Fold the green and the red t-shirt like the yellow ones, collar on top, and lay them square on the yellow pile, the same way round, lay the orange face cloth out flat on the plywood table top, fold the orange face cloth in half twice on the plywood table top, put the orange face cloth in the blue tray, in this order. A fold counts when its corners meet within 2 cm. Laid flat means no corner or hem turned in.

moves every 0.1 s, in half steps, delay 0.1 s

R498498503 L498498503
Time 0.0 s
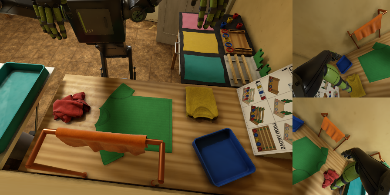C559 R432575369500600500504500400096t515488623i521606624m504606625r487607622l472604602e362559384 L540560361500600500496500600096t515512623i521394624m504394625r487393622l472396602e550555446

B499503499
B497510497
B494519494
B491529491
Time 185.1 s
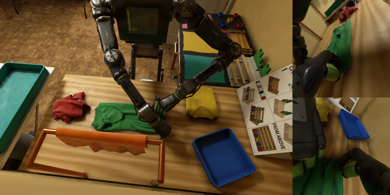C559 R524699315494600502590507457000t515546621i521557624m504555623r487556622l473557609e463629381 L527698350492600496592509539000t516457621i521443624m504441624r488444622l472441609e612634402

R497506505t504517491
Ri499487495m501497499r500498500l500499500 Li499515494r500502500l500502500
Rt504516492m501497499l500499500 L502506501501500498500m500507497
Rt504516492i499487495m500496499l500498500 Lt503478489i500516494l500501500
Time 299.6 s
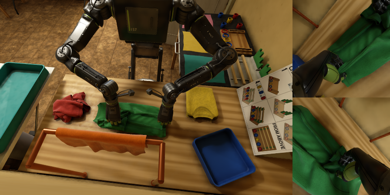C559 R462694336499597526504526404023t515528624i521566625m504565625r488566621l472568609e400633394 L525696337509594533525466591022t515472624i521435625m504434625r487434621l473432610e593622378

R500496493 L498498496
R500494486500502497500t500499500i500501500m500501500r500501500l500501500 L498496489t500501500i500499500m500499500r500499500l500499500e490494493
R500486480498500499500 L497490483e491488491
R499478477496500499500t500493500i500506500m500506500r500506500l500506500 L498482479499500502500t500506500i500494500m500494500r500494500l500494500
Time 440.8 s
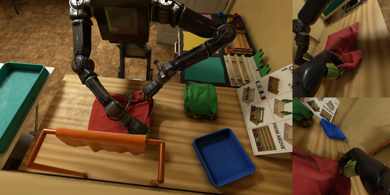C559 R502689307525596484581471449000t516547621i521559626m504554624r488551621l472553609e425638383 L508690366500600500587500549000t518452621i523440626m505445624r487449622l472447609e594610404

R524516497e549488503 L526518499
R512506501 L513508499500498497500
hold
hold
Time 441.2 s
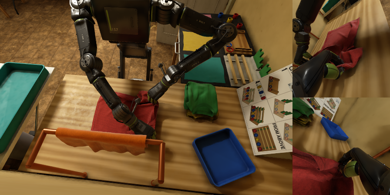C559 R507693306525596484581471449000t516547621i521559626m504554624r488551621l472553609e431637383 L513694365500600500587500550000t518452621i523440626m505445624r487449622l472447609e595610406

hold
hold
L496498502
hold
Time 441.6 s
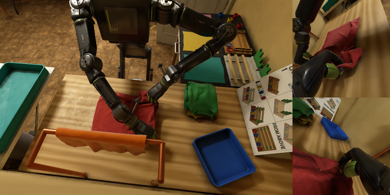C559 R507693306525596484581470449000t516547621i521559626m504554624r488551621l472553609e431637383 L513693365501600500587500550000t518452621i523440626m505445624r487449622l472447609e594610406

hold
hold
R505500503500506497500 L503500502499502502500
R512504504498510496500 L511504505
R519506504496514495500e510498503 L521506508500502500500
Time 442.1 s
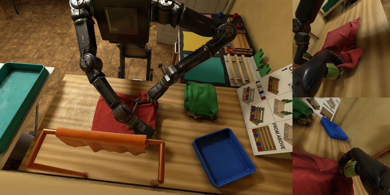C559 R508694306525595483579469447000t516547621i521559626m504554624r488551621l472553609e431637384 L513694365500600499587500549000t518452621i523440626m505445624r487449622l472447609e595610407

R524504505494518491500e510498500 L526508509500504500500
R520502502494516491500 L521508508
R514504505496512495500 L516506509500502500500
R505500503
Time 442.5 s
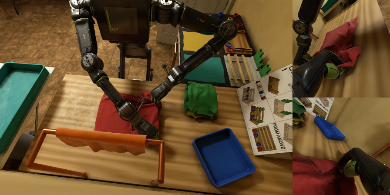C559 R513695306528593477571464440000t516547621i521559626m504554624r488551621l472553609e433637384 L519696367500600499588501547000t518452621i523440626m505445624r487449622l472447609e597609410

R500496503498502499500 L500498503
hold
hold
hold
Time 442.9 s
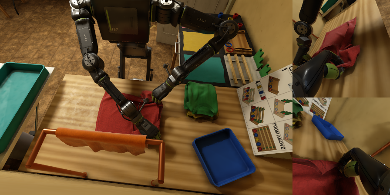C559 R514696306528593476570463439000t516547621i521559626m504554624r488551621l472553609e433637384 L519696367500600500589501547000t518452621i523440626m505445624r487449622l472447609e597609410

hold
R495496504
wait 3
Rt502517492i499482493m500495498r500501500 Lt501484492i497519493m500505498r500499500l500499500
R498494503t501504498i499491496m500500499r500506500l500505500 Lt499496498i497511496m500500499r500495500l500495500
R496494502t499485503i500504499m500510501r500510500l499512500 L499498502501500498500t498516503i498497499m499490501r500490500l499488500
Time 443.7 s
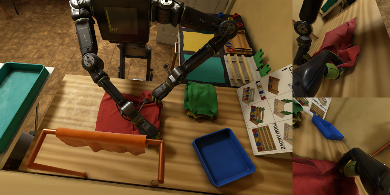C559 R514696306528593476570463439000t516547621i522559626m504555624r488551621l472554609e433637384 L519696367500600500589501547000t517452621i523440626m504445624r487448622l472446610e597609410

Rt499479503i499508499m500513501r500514500l500515500 Lt498522503i499493499m500487501r500485500l499487500
Rt499477503i500509500m500513501r500511500 Lt498523503i500491499m500488501r500490500l500490500
Rt500488502m500506501r500508500l501506500 Lt499513501i500494500m500494500r500493500l501493500
Rt500497500i500502500m500501500 Lt500503500m500499500
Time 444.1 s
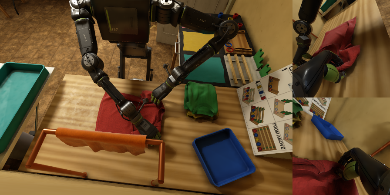C559 R513695305528593476570463439026t515527624i521567625m504568625r488565621l472568609e433637384 L519696367500600500589500547025t515473624i521433625m504433625r487434622l472433610e597609410

Rt500501500 Lt500499500
Ri500499500
Lt500498500r500505500l500505500
R502494504498500499500 L503498502t501494499i500502499
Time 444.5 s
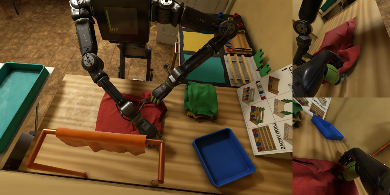C559 R513695305528593476570463439027t515526624i521567625m504568625r488568621l472570610e433637384 L519696367500600500589500547026t515474624i521432625m504433625r487433622l472431610e597609410

R511494505497502498500 L510496503i500503500m500501500
R520490507498504496500 L520492502
R524480507498504496500 L529484501
R523470509497506498500 L530476499m500501500r500501500l500502500
